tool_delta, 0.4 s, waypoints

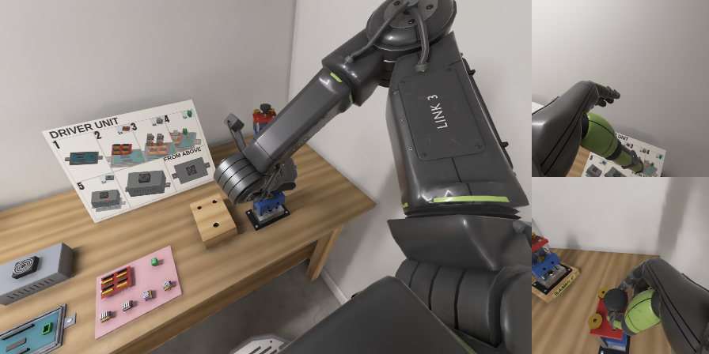R 12 373 387, -21 78 58, 94 -1 35, 20, tips 15 23 124, 14 71 125, 6 45 63, -10 43 56, -22 42 51. L -349 -26 156, 25 41 88, 83 37 -41, 96, tips 15 12 123, 21 -106 124, 4 -106 125, -13 -107 122, -28 -104 102. Base. Head -29 45. Camera 582, 0 71 71, 100 0 0

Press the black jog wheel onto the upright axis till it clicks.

R495500506500500500485t502529490i505471490m500500500r500500500l500500500 L499500500 B500500500 E498500
